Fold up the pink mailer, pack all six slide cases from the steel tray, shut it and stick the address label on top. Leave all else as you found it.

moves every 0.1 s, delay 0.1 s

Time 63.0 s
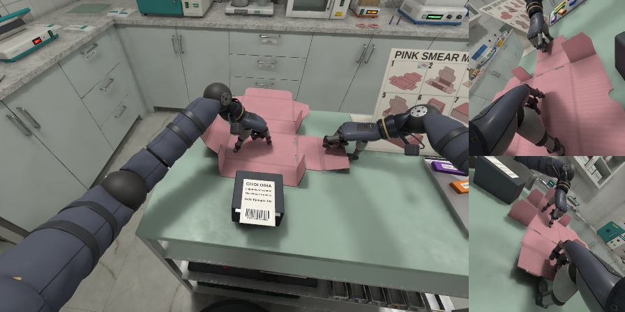C549 R579625362480598507408479533031t516516607i516579608m506544574r490540566l479539560e624575277 L516624370500600501404501471072t515513623i515396624m506456573r490459564l478461558e442594307 E500549

R483478507
R486475507e499490507
R484477506e499489507
R481478505
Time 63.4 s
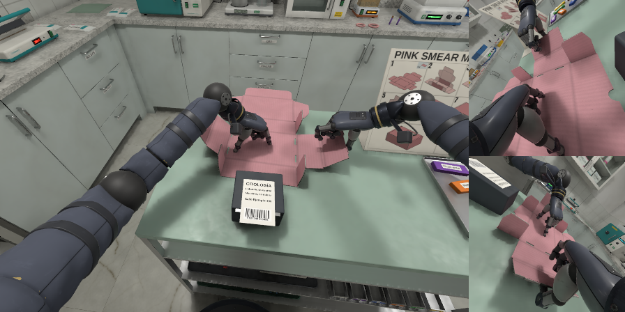C549 R573617364480598507408479533031t516515607i516579608m506544574r490540566l479539560e624572280 L516624370500600501404501471072t515513623i515396624m506456573r490459564l478461558e442594307 E500549

R479479504
R478481504500500502500
R477483504501500504500t500501500
R476484504502500506500
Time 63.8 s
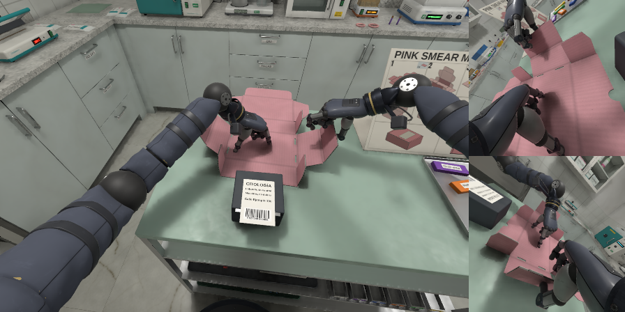C549 R563606365479597508408477533031t515515607i516579608m506544574r490540566l479539560e623569283 L516624370501600501404501471072t515514622i515396624m506456573r490459564l478461558e442594307 E500549

R475486505502500507500
R474491506502500507500
R473495507502500508500t501500500
R471497508503500508500t501500500e493505507
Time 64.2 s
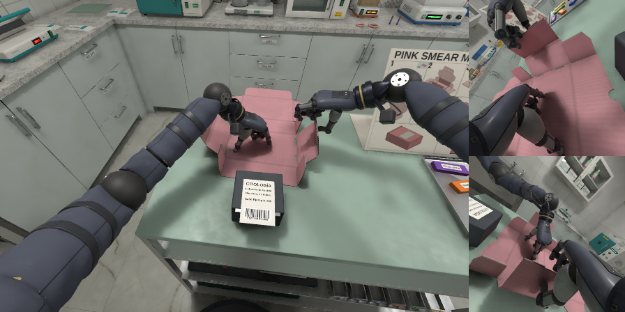C549 R552599367469594511411467531031t515515607i516579608m506544574r490540566l479539560e621570285 L516624370500600501404501471072t515513622i515396624m506456573r490459564l478461558e442594307 E500549

R470500508502500507500
R471503508502500506500t501501500
R475504507501500504500
R493489505499500498500t501500500
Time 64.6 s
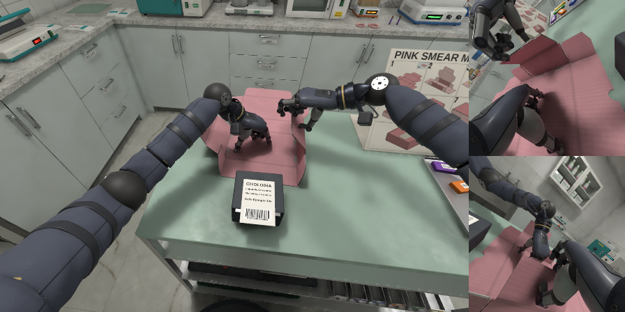C549 R539599369460591514414458530030t516516607i516579608m506544574r490540566l479539560e617573289 L516624370500600501404501471072t515513622i515396624m506456573r490459564l478461558e442594307 E500549

R513472503497500492500
R523463501496500490500
R522467500496500490500e504471503
R514480502t499500500
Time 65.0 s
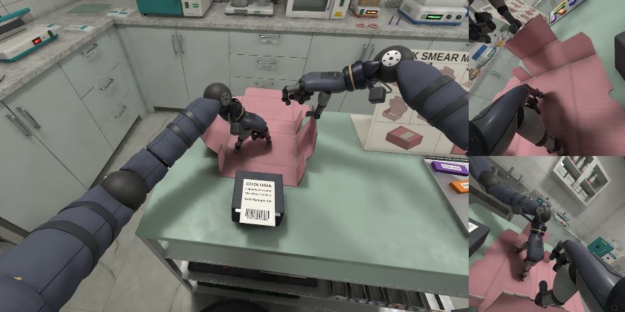C549 R544586369470595511410468531031t517516607i516579608m506544574r490540566l479539560e616567291 L516624370500600501404501471072t515514622i515396624m506456573r490459564l478461558e442594307 E500549

R505494503499500498500
hold
hold
Rt500499501i500501502
Rt501495508i499506510
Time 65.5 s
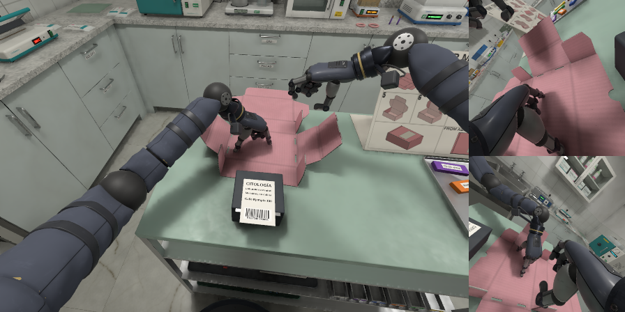C549 R546583368474596509409472532031t516516607i516579608m506544574r490540566l479539560e617561292 L516624370500600501404501471072t515513622i515396624m506456573r490459564l478461558e442594307 E500549

Rt502487515i499516516
Rt499478514i500520512
Rt498480507i501514505
Rt501487501i501508500
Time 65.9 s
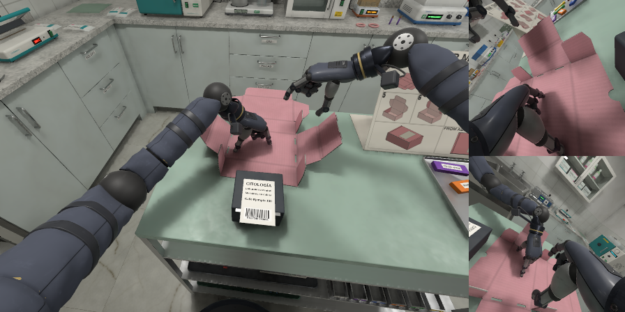C549 R546583368474596509409472532060t516497624i515599624m506544574r490540566l479539560e617561292 L516624370500600501404501471072t515514622i515396624m506456573r490459564l478461558e442594307 E500549

Rt499494499i500505499
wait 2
Rt500499500
hold
R500504492500500497500t500514501i500485502
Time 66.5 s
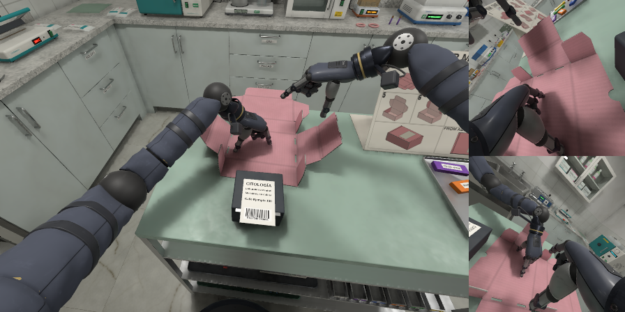C549 R546583368474596509409472532072t515488623i515606623m506544574r490540566l479539560e617561292 L516624370500600501404501471072t515514622i515396624m506456573r490459564l478461558e442594307 E500549

R500510473502499491500t500512502i500481502
R500514458504497487500t500512501i500485501
R500515452504497487500t500511500i500488500
R500517454503497487500t500510500i500488500
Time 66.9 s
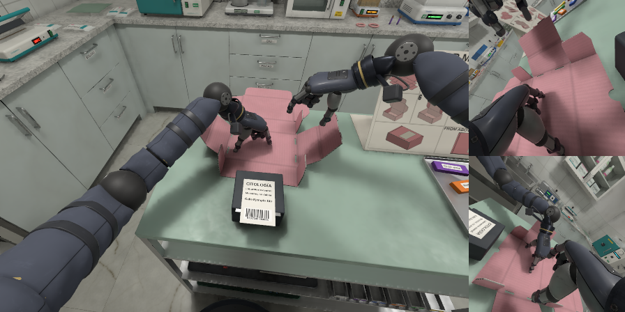C549 R547586357485598512406482529051t515500625i515588625m506544574r490540566l479539560e623560285 L516624370500600501404501471072t515514622i515396624m506456573r490459564l478461558e442594307 E500549

R500521457502497488500t500510500i500488500
R501529468501498491500t500510500i500488500e511499481
R501540484501499495500t500509500i500495500e506503488
R500537496t500509500i500495500e502508494
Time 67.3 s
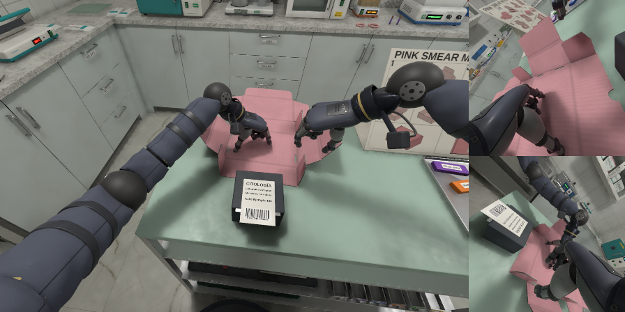C549 R548595339501599517403497525031t515513625i515573626m506544574r490540566l479539560e629559275 L516624370500600501404501471072t515513623i515396624m506456573r490459564l478461558e443594307 E500549

R500519501t500510500i500496500
Rt501508498i501488497m500500499r500500499l500500499
Rt500502500i500498500m500500501r500501500l501500500
Rt500508498i500493498m500500499r500500499l500500499
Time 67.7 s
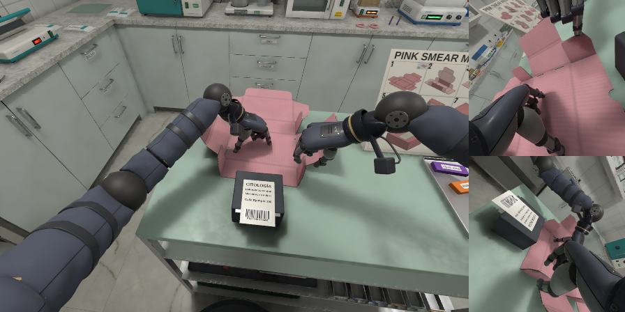C549 R548605337502598518403498525015t515525624i516566625m506544574r490540566l479539559e630562273 L516625370501600501404501471073t515514622i515396624m506456573r490459564l478461558e442594307 E500549

Rt501520494i502483494m500500497r500500498l500501498
Rt500503500i500499500m500500501r500500501l500500501
Rt500492502i499510503m500500502l500500501
Rt499488503
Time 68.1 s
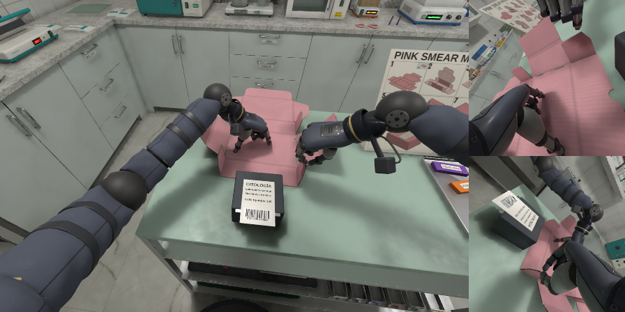C549 R548605337502598518403498525000t516538621i517554621m506543572r490540565l479539558e630562274 L516624370500600501404501471073t515514622i515396624m506456573r490459564l478461558e442594307 E500549

R500501503
hold
hold
R500510502
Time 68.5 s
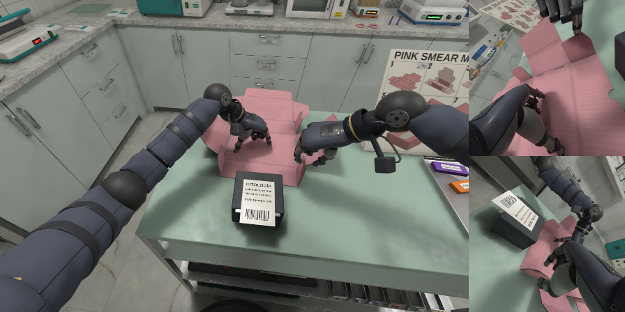C549 R548605337502598518403498525014t515526624i515566625m506544574r490540566l478539559e630562274 L516624370500600501404501471073t515514622i515396624m506456573r490459564l478461558e442594307 E500549

R500518502
R500522502
R500522502
R500514502
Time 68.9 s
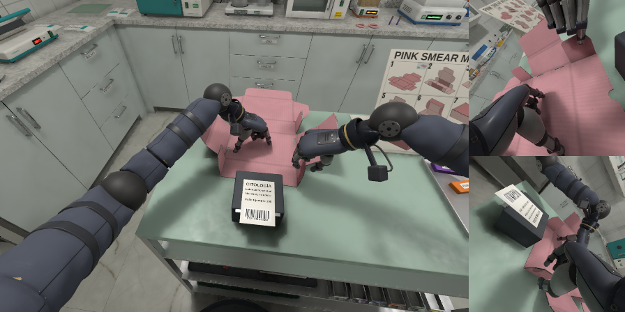C549 R548611337502598517403498525014t515526624i515567625m506544574r490540566l478539559e630564273 L516624370500600501404501471073t515514622i515396624m506456573r490459564l478461558e442594307 E500549

hold
hold
Rt500504500i500496500
Rt500505500
Ri500495500
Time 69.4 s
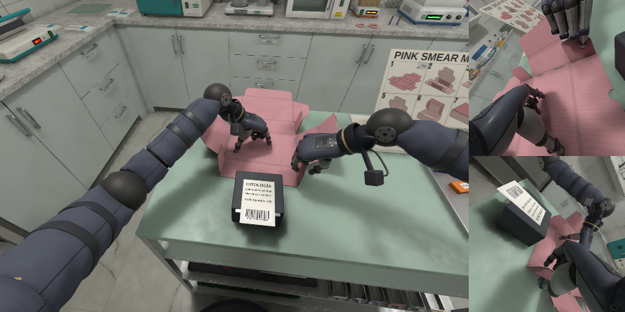C549 R548613337502598518403498525012t515528624i516565625m506544574r490540566l478539559e629565273 L516624370500600501404501471073t515514622i515396624m506456573r490459564l478461558e442594307 E500549

Rt500504500i500495500
Rt500503500i500495500
Rt500503500i501495500
Rt500504500i501495500
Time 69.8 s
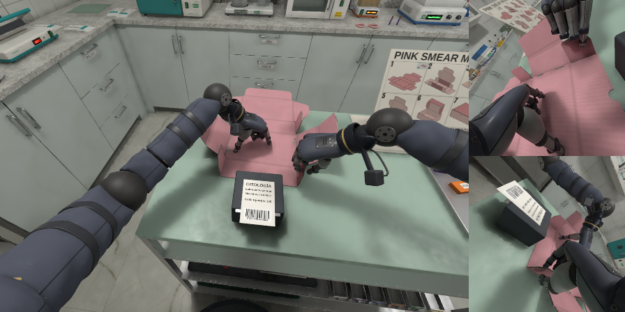C549 R548613337502598518403498525004t515532624i516559626m506544574r490540566l478539559e629565273 L516624370500600501404501471073t515514622i515396624m506456573r490459564l478461558e442594307 E500549

Rt500504500i501495500
Rt500504500i500495500
Rt500504500i500496499
R500502502t500504500i500497499
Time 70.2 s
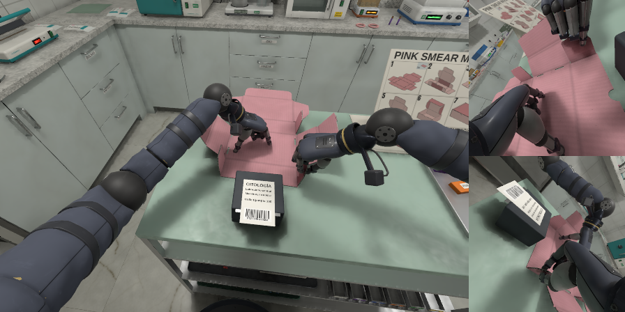C549 R548613337502598518403498525000t515537624i516553626m506544574r490540566l478539559e629565273 L516624370500600501404501471073t515514622i515396624m506456573r490459564l478461558e442594307 E500549

Rt500507498i501492497m500500499r500500499
Rt501514495i503484494m500500497r500500497l501500497
Rt502520491i504478490
Rm500500497r500500497
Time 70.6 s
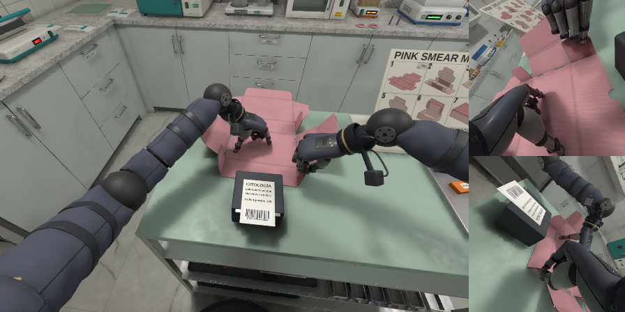C549 R548614337502598518403498525000t515539624i517552626m506544572r490540564l479539558e630565273 L516624370500600501404501471073t515514622i515396624m506456573r490459564l478461558e442594307 E500549

R500501504t502520492i503478490m500500497r500500497l501500498
R500496512498500500500m500500497r500500497l501500498
R500492522497500500500m500500497r500500497l500500498
R500492529498500500500t502521491m500500497r500500497l500500498
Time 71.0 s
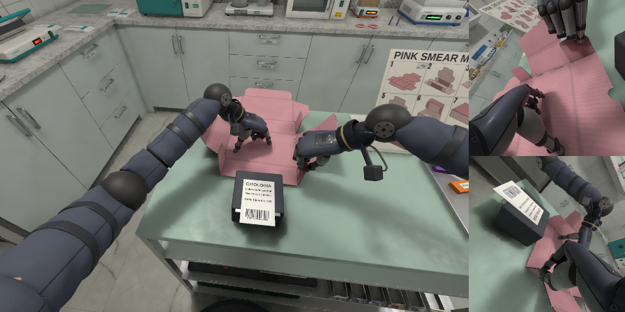C549 R547612339502599516403498525000t516538624i517550625m506544569r490540561l479539555e629565275 L516625370500600501404501471072t514513622i514395624m506456573r490459564l478461558e442594307 E500549

R501494531498500500500
R503498531498500500500i503480491m500500497r500501497l500501498
R504501531498500500500e488499518
R504505531
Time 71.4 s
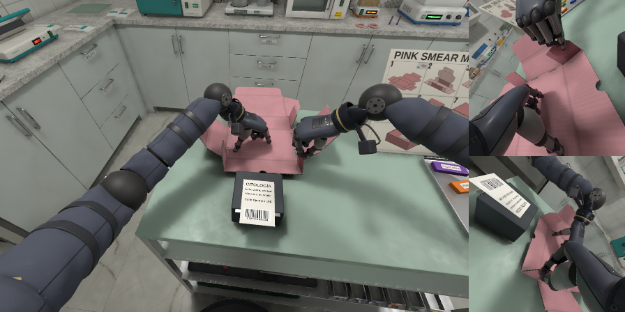C549 R548610350502599512403499525000t515538624i517550625m506544565r490541558l479540552e624566282 L515625370500600501405500470073t513513622i512394623m506456573r490459564l478461558e443594307 E500549

R505508530499501500500i503481491m500501498r499501499l500501499
R504514527498501500500
R503518523
R503512510500500500500t505522491i502483492r500502499l500501499
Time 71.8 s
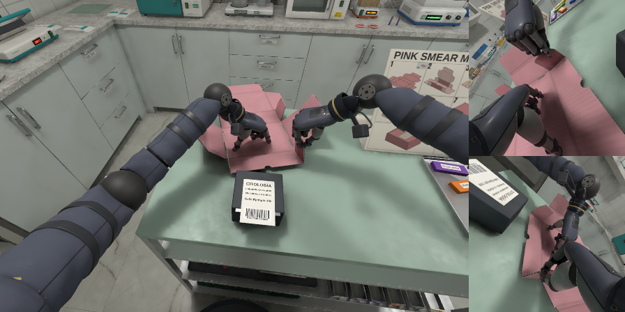C549 R549612360502600509403499525000t513537624i518548625m506545563r490542557l478541551e619566289 L515625371500600502405500470073t510514622i512394623m506456573r490459564l478461558e443594307 E500549

R503502497501500500500
R502496490501500500500
R500492486502500500500t508523491i502483492
R500490482
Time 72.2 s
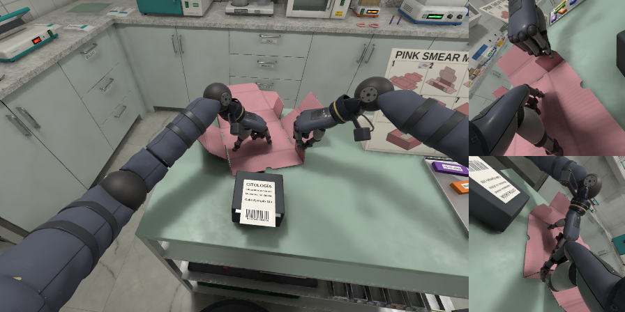C549 R550612357502599510403499525000t512538624i519549625m506545563r490543556l478542550e620566287 L516624369501600501404501471075t511515622i516394624m506456573r490459564l478461558e442594306 E500549

R500490482501500500500
R499492489501500500500
R499494496t509520492i504480491
hold
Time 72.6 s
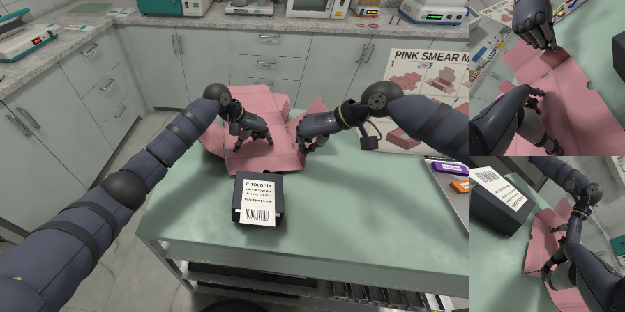C549 R550610351502599513403499525000t512540623i517551626m506545563r490543556l478542550e624565282 L516624369502600501404502473075t512515622i520393623m506456573r490459564l478461558e442594306 E500549

hold
hold
R500501501
hold
hold
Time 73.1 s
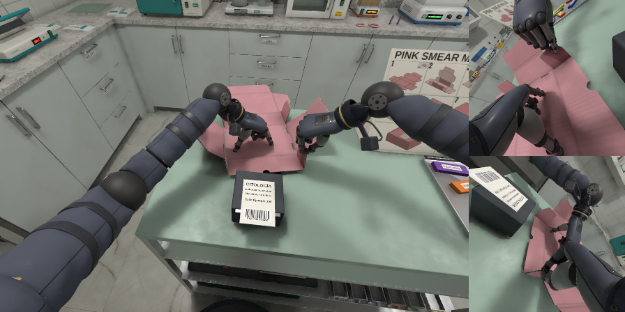C549 R550611351502599512403499525000t513540624i517551626m506545563r490543556l478542550e624566282 L516624369501600501404502473076t513515622i518393623m506456573r490459564l478461558e442594306 E500549

hold
hold
R500501502t510520491
hold
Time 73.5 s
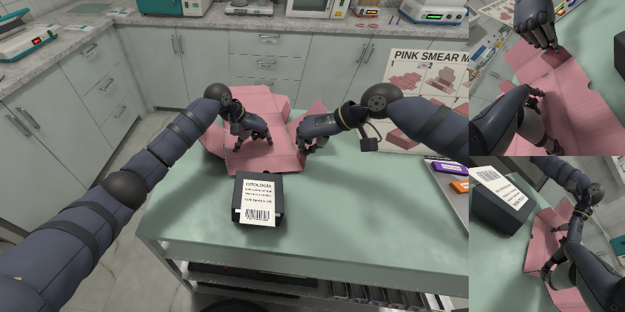C549 R550611351502599512403499525000t513540624i517551626m506545563r490543556l478542550e624566282 L516624369501600501404501472076t513515622i517393623m506456573r490459564l478461558e443594306 E500549

hold
hold
R500501502
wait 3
Rt509519492i504482492
R499498502t504509497i501492497
R499494501t500499500i500501500
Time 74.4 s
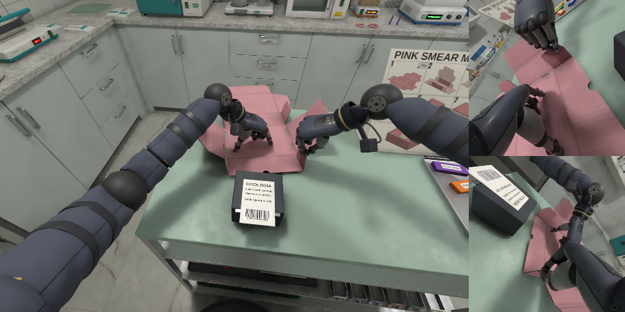C549 R550612352502599513403499525000t514539624i517551625m506545563r490543556l478542550e624566282 L516625369500600501404501472076t512515622i517393623m506456573r490459564l478461558e443594307 E500549

R498494501t500498500i500501500
R499496501t501497500i500502500
Rt501497500i500503500
Rt501491500i499512499m500500502r500499502l500499501
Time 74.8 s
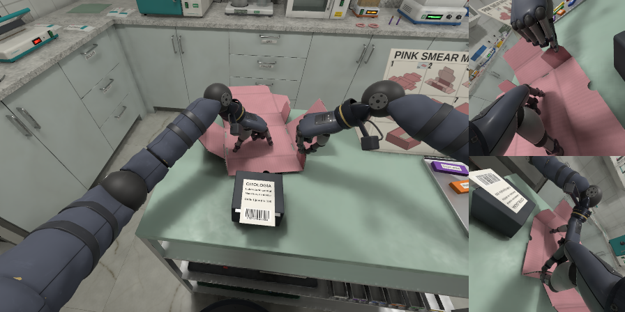C549 R550610351502599513403499525000t513536624i516553626m506545563r490543556l478542550e624565282 L516624369500600501404501472076t512515622i517393623m506456573r490459564l478461558e443594307 E500549

Rt500488500i498516499m500499507r500498506l501498505
R500502502t501492500i499513500m500499505r500499504l500499504
Rm500498505r500497504l501499505
Rm500499504r500498504l500500503
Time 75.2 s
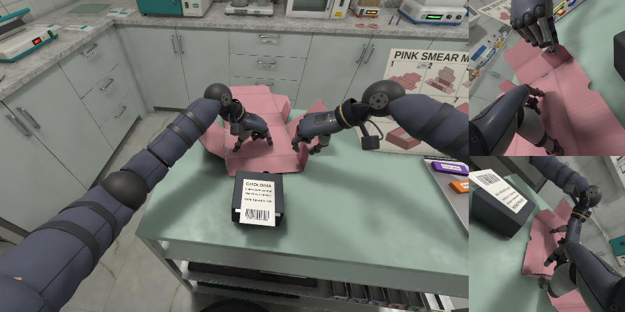C549 R550609351502599513403499525014t514526624i515566625m507544567r490542560l478540554e624565282 L516625369500600501404501472076t512515622i517393623m506456573r490459564l478461558e443594307 E500549

R500499503t500499500
R499494503m500500502r500500502l500500502
R500481505m500500502r500500502
R502467508m500501502
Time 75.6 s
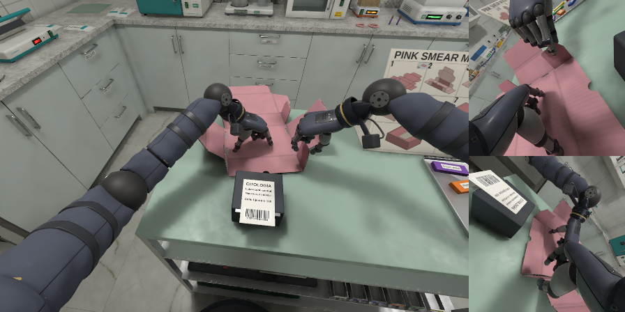C549 R550608351502599513403499525017t515525624i515570625m507543572r490540564l478540558e624565283 L516625369500600501404501472076t512515622i517393623m506456573r490459564l478461558e443594307 E500549

R504469521501499500500r500501501
R504483537503498499500l501499501
R506495547503497498500
R508499549503497498500e478496525
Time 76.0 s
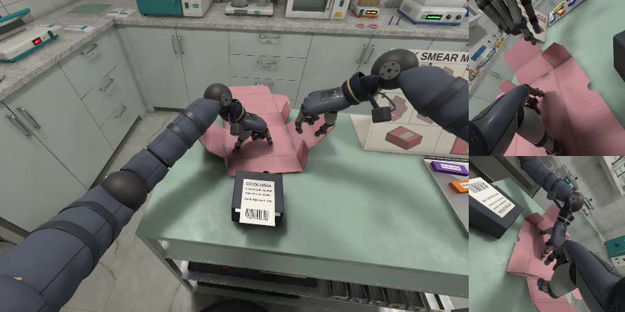C549 R551596360502599515403499524017t515524624i515570625m507543574r490540566l478540559e620562288 L516625370500600501404501472076t512515622i517393623m506456573r490459564l478461558e443594307 E500549

R509501549504498499500
R509500550504498499500
R509502549504497499500
R509503548505497498500
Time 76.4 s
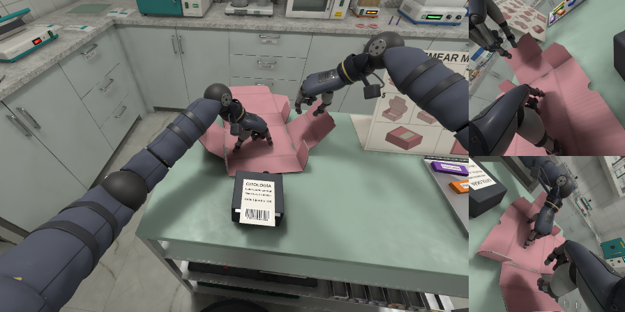C549 R555596378503598519402499520017t515524624i515570625m507543574r490540566l479539560e609561299 L516625370500600501404501472076t512515622i517393623m506456573r490459564l478461558e443594307 E500549

R508514540
R505529528502499499500
R503528516502500499500
hold
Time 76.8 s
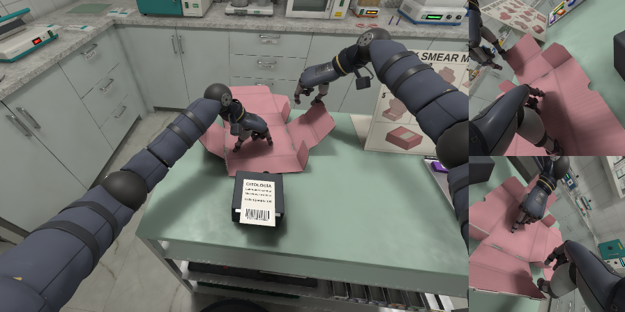C549 R558601396503597524401499516017t515524624i515570625m507543574r490540566l479539560e595562308 L516625369500600501404501472076t512515622i517393623m506456573r490459564l478461558e443594307 E500549

hold
R500502502
hold
R498504505500498500500
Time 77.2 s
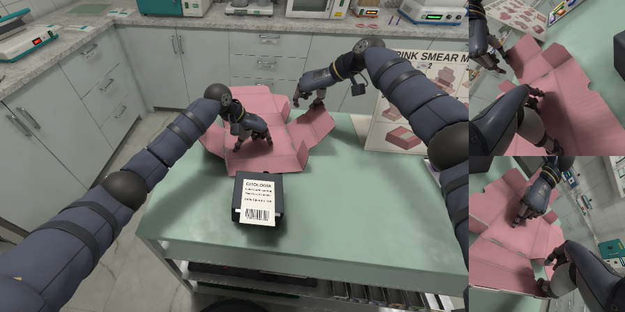C549 R558604398504597526401500517017t515524624i515570625m507543574r490540566l479539560e595563309 L516625370500600501404501472076t512515622i517393623m506456573r490459564l478461558e443594307 E500549

R491509513500494500500
R486513520499491500500
R486512519499492500500
R491508511500495500500
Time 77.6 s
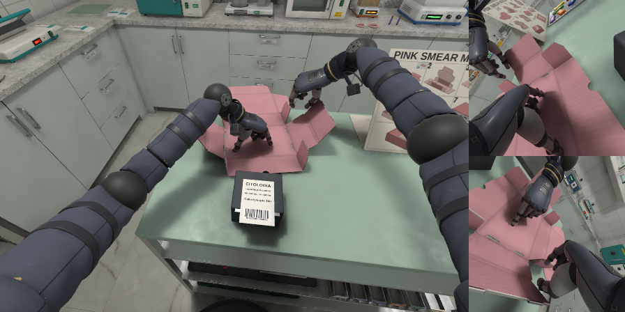C549 R555607402502597526400500509017t515524624i515570625m507543574r490540566l479539560e583561314 L516625370500600501404501472076t512515622i517393623m506456573r490459564l478461558e442594307 E500549

R497504505
R501502503500500499500
hold
hold
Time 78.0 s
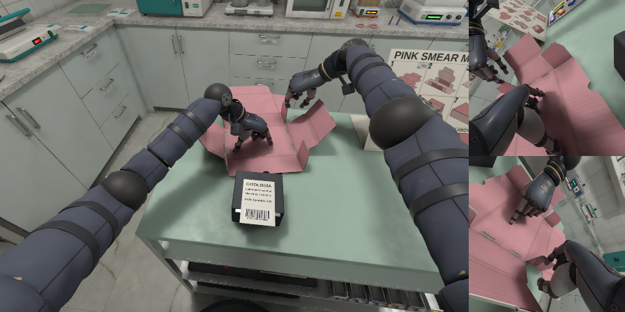C549 R553608404501597526400500504017t515524624i515570625m507543574r490540566l479539560e570557317 L516625370500600501404500472076t512515622i517393623m506456573r490459564l478461558e443594307 E500549

hold
hold
R500495499i500499500
R498487495t501509499i501490498m500500499r500500499l500500499 L498513501499499500500
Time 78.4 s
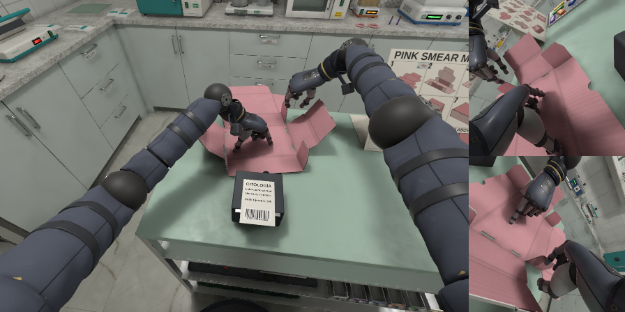C549 R553608404501597526400500505017t515524624i515570625m507543574r490540566l479539560e570557317 L516625370500600501404500472076t512515622i517393623m506456573r490459564l478461558e443594307 E500549

R499485492t500502500i500498500m499500500r500500501l500500501 L498512500
R498484492t501510498i501490498m500500499r500500499l500500499 L498511500500499499500
R497485490499500501500t499497501i499503501m500500501r500500501l500500501e523498492 L498510500
R498489479498499501500e533501486 L498509500499499499500
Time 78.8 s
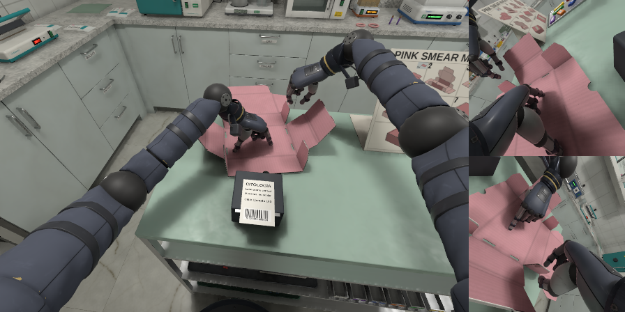C549 R552601400502597526400500505009t516530623i516564625m506543573r490540566l479539560e584560313 L516624369501600501404501472076t512515622i516393623m506456573r490459564l478461558e442595306 E500549

R499494467e543507479 L498508500500500498500
R500497458498499501500e545509474 L498507500
R500498453497499501500l500500499e541507473 L498505500500499498500
R500498451496499501500e537504472 L498504500500500497500
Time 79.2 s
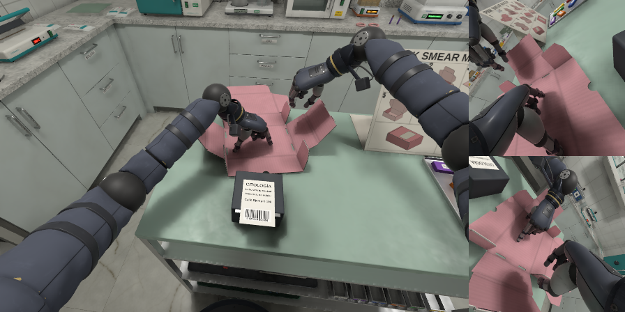C549 R551597387501597524400500504014t515526624i515567625m506543574r490540567l479539560e601561305 L516624369501600502404502472075t512515622i515394624m506456573r490459564l478461558e442595306 E500549

R500496450496498501500e533501472 L500502500501500496500
R500495450496498501500e530500471
R499495450497499501500e527500471 L500503499i500499500m500500501r500500502l500500502
R499506458497499501500e521502475 Lt502495502
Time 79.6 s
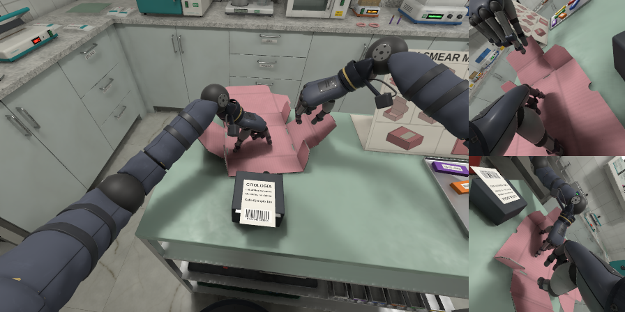C549 R552596364500598520400499502014t515526625i515567625m506543574r490540566l478539559e616562292 L516624369504600503404505472073t513515622i515397625m506456573r490459564l478461558e441596305 E500549

R500525473e513508482 Lt503494502m500500501
R500529487e506509490 Lt504493503l501500500
R501516496
Lt504492503
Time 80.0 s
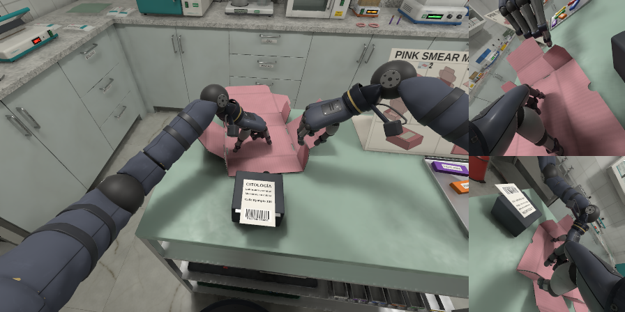C549 R551603351499598518400499501014t515526625i515567625m506543574r490540566l478539559e623565283 L516623369504600503404505472072t513514622i515397625m506456574r490459566l478461560e441596305 E500549

Lt504492503
Lt504491503
Lt505491503
hold
R500500499 Lt505491503
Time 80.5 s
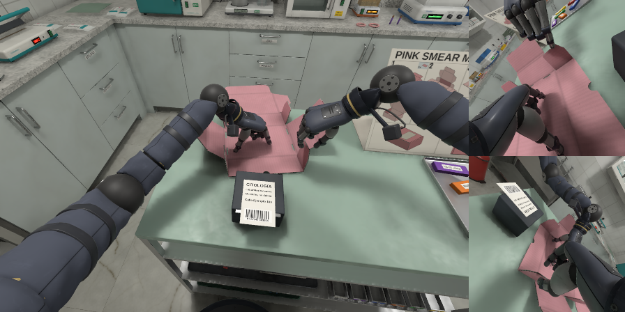C549 R552604351499598517400499501014t515526625i515567625m506543574r490540566l478539559e623565283 L516624369504600503404505472071t514513623i515397625m506456574r490459566l479461560e441596305 E500549

Lt505490503
hold
hold
hold
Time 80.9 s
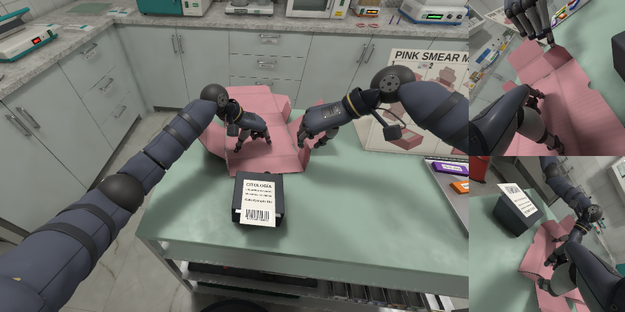C549 R552603350499598518400499501014t515526625i515567625m506543574r490540566l478539559e623565283 L516623369504600503404505472069t515511623i515397625m506456574r490459566l479461560e441596305 E500549

R502509501
R502518500
R502522499
R501521499 Lt504491503
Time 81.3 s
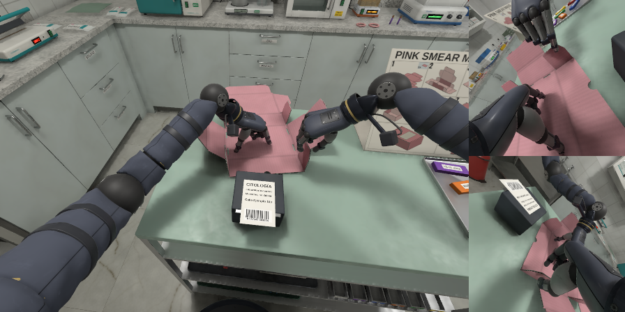C549 R552608350499598517400498501014t515526625i515567625m506543574r490540566l478539559e623566282 L516623369504600503404505472069t515511623i515397625m506456574r490459566l479461560e441596305 E500549

R501514500500499500500
hold
hold
R500500500
hold
